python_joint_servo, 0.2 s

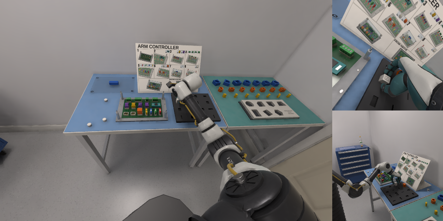R joints 28 40 93 21 -80 30, 547 -504 42, -1 0 -100, 87 -50 -1, 30, tips 15 24 124, 24 69 125, 6 69 125, -10 40 66, -21 39 59. Torso joints 221. Base. Head -36 40. Camera 135 -55 574, 51 -45 -73, -58 -81 9
arm.servo_j([0.491, 0.689, 1.616, 0.369, -1.390, 0.520])
arm.gripper.move(0.030)
arm.move_thumb(0.015, 0.024, 0.124)
arm.move_index(0.024, 0.069, 0.125)
arm.move_middle(0.006, 0.069, 0.125)
arm.move_ring(-0.010, 0.040, 0.066)
arm.move_little(-0.021, 0.039, 0.059)
torso.move(0.221)
base.move(0.000, 0.000, 0.000)
head.move(-0.627, 0.697)

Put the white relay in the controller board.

arm.servo_j([0.486, 0.680, 1.606, 0.360, -1.375, 0.518])
arm.move_index(0.024, 0.070, 0.125)
arm.move_middle(0.007, 0.070, 0.125)
arm.move_ring(-0.010, 0.041, 0.065)
